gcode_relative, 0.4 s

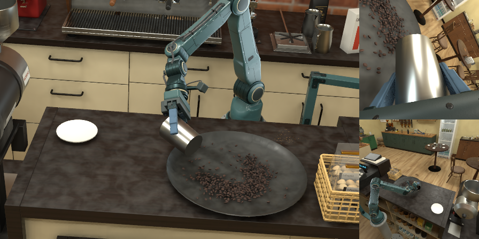R 454 -240 98, 85 9 -52, 52 -33 79, 73. Camera 1856 -259 1019, -85 1 -53, -3 100 6

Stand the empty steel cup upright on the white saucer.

G91 G1 X-20.6 Y-54.2 Z-2.6 A-13.4 B9.8 C-1.9 S63.3
